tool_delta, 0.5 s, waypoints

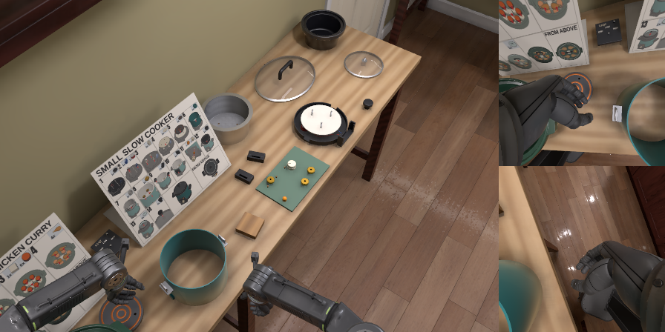R -7 1307 531, -61 78 16, 78 62 -1, 19, tips 12 23 104, 18 55 105, 4 55 106, -11 55 102, -23 57 92. L -303 1238 531, 59 80 8, 81 -58 -10, 19, tips 13 -23 104, 18 -55 106, 3 -55 106, -10 -56 102, -23 -58 92. Base. Camera 1399, 0 80 60, 100 0 0

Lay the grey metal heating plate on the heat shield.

R500501499500499500499t500500500i500500500m499500500r500500500l500500500 L500501500500500499499t500500500i500500500m500500500r499500501l500500500 B483538478
